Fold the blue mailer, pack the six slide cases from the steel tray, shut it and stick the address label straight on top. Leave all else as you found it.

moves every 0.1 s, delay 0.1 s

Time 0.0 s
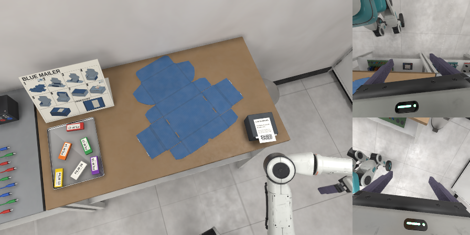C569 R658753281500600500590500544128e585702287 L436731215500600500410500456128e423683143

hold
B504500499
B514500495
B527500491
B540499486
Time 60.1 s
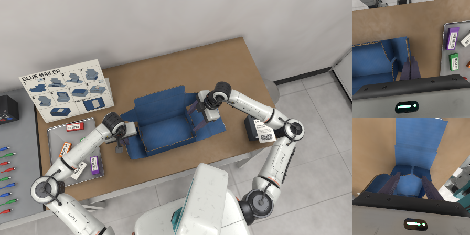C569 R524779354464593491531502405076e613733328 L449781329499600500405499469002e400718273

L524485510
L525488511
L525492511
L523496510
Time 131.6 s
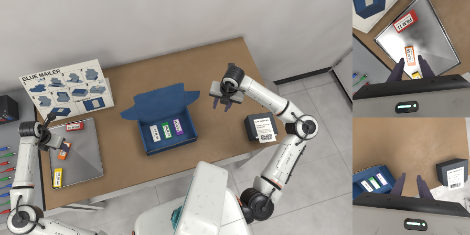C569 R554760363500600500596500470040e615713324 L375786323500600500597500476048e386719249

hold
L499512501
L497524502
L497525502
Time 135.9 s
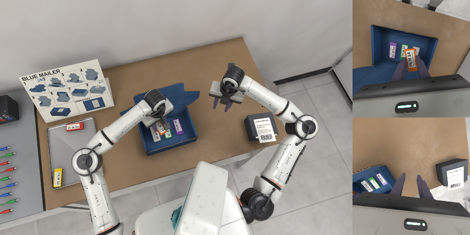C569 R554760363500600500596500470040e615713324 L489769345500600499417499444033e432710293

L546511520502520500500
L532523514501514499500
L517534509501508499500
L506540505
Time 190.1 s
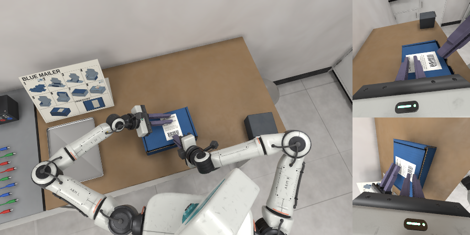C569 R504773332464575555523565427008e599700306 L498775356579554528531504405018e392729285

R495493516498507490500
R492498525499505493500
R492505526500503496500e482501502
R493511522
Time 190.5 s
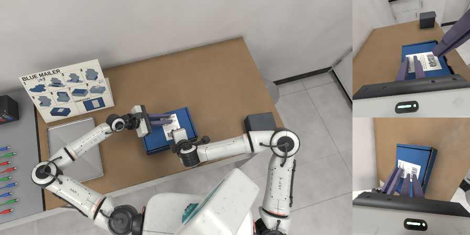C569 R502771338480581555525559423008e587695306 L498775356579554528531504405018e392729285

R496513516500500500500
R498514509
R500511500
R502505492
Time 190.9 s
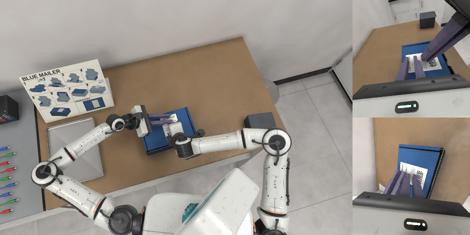C569 R500776345482581555525558422008e583698308 L498775356580554528531504405018e392729285

R504504487
R505505484
R505505484
R505505485
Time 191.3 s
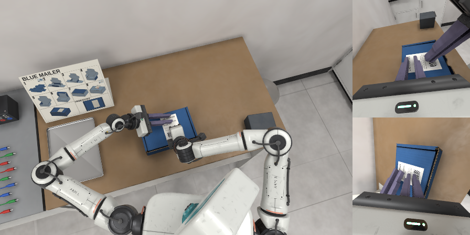C569 R501776341482580557524560424007e584698307 L498775356580554528531504405018e392729285

R504505488
hold
hold
R501504497
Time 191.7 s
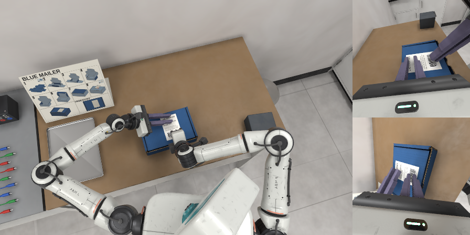C569 R502776338482580557524560424007e585697307 L498775356580554528531504405018e392729285

R501503497498500499540 L498508498498500502540
R507488500498500499540 L492492495498500502540
R515469505498500499540 L483472490499500502540
R529462514500500500540 L471462483500500501532
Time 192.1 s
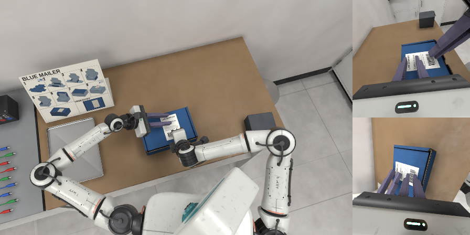C569 R504773338482581556525558423023e586696306 L496773355579555527531503405039e391728284

R543470520500500500526 L459470473
R550477524e553497483 L453477470
R551478525e550499480 L452479470500501500500
R545480521 L458482472
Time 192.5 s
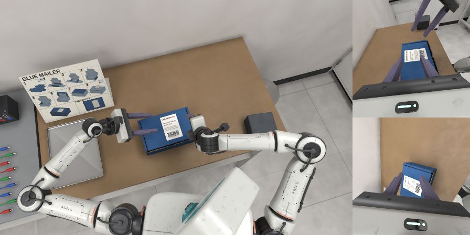C569 R522760347482581555525558423060e605693300 L478760344578556527531503405060e385729266

R536485517 L466486477
R523491511 L478491486
R511496506 L489496494
L496499498
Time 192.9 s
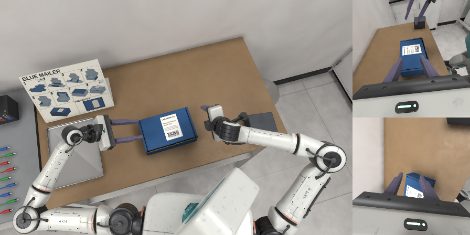C569 R536754353482581555525558423060e619694294 L466754336578556527531503405060e383732250

R501500501
R500500500
hold
hold
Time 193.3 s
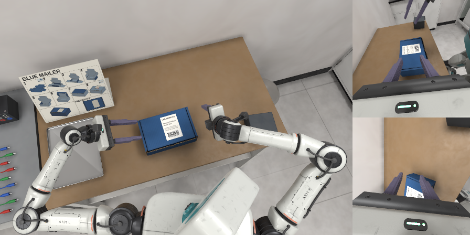C569 R536754353482581555525558423060e620694294 L465754336578556527530503405060e383732250

R500500500
hold
hold
hold
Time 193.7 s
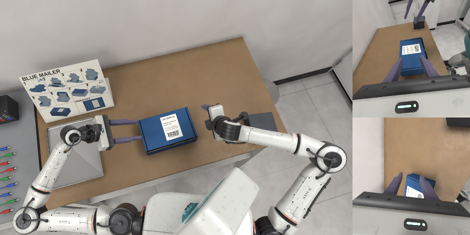C569 R536753353482581555525558423060e620694294 L465754336578556527530503405060e383732250

done
